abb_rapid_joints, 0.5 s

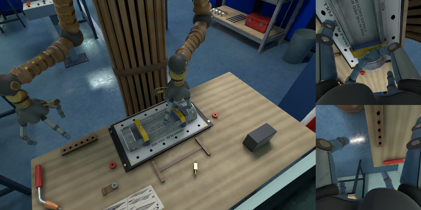R joints -21 -26 52 116 21 -99 15, 300 -520 151, 0 0 -100, 76 -64 0, 149, tips 0 -84 179, 144 0 159, 0 85 179, -146 0 158. L joints -51 -27 15 120 6 -94 82, 315 128 108, 0 1 -100, -71 -70 -1, 17, tips 0 18 163, 121 0 175, 0 -19 162, -121 0 174. Torso joints 694. Base. Camera 885 -69 813, -65 11 -75, 23 97 -6
T_ROB_R: MoveAbsJ [-20.6,-26.1,51.8,116.3,20.6,-98.7,15.2], vmax, fine, tool0;
T_ROB_R: g_MoveTo 149.5;
T_ROB_R: Set_thumb [0.0,-84.4,179.0];
T_ROB_R: Set_index [144.1,-0.1,159.3];
T_ROB_R: Set_middle [-0.2,84.6,179.2];
T_ROB_R: Set_ring [-145.6,0.1,157.6];
T_ROB_L: MoveAbsJ [-51.4,-26.7,15.4,119.8,6.5,-94.5,82.4], vmax, fine, tool0;
T_ROB_L: g_MoveTo 17.3;
T_ROB_L: Set_thumb [0.0,18.2,162.9];
T_ROB_L: Set_index [121.0,-0.3,174.7];
T_ROB_L: Set_middle [-0.1,-18.6,161.9];
T_ROB_L: Set_ring [-121.5,-0.2,174.3];
Set_torso [693.5];
Set_base [0.0,0.0,0.0];

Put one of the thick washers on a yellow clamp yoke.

T_ROB_R: g_MoveTo 149.7;
T_ROB_R: Set_thumb [0.0,-84.0,179.0];
T_ROB_R: Set_index [146.6,-0.1,157.2];
T_ROB_R: Set_middle [-0.2,85.0,179.2];
T_ROB_R: Set_ring [-144.9,0.1,158.4];
T_ROB_L: MoveAbsJ [-51.2,-26.5,15.0,118.0,6.2,-92.8,82.3], vmax, fine, tool0;
T_ROB_L: g_MoveTo 2.5;
T_ROB_L: Set_thumb [0.0,15.5,160.2];
T_ROB_L: Set_index [121.1,-0.3,174.3];
T_ROB_L: Set_middle [0.6,-14.1,158.7];
T_ROB_L: Set_ring [-121.1,-0.2,174.5];
